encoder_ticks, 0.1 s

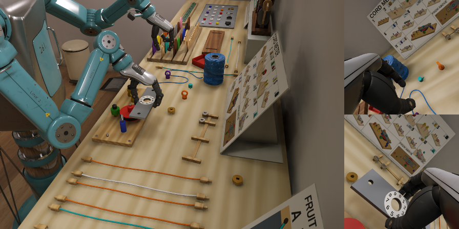R joints 24 4 -37 123 -20 -115 51, 429 -116 123, 0 1 -100, 90 -43 0, 48, tips 15 16 124, 21 79 126, 4 79 125. L joints 46 30 -30 109 36 -89 22, 536 181 175, 0 0 -100, -95 30 0, 17, tips 15 -25 124, 15 -69 126, 7 -44 74. Torso joints 326. Base. Camera 376 -909 643, 14 79 -59, 98 -18 -1
2324,2096,1626,3451,1818,738,2624,48,15,16,124,21,79,126,4,79,125,2567,2385,1703,3284,2457,1035,2294,17,15,-25,124,15,-69,126,7,-44,74,326,0,0,2048

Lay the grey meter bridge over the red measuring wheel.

2276,2038,1598,3465,1726,734,2592,34,17,40,120,20,62,123,4,71,124,2566,2386,1703,3283,2456,1036,2294,16,16,-25,124,15,-69,126,7,-44,74,326,0,0,2048
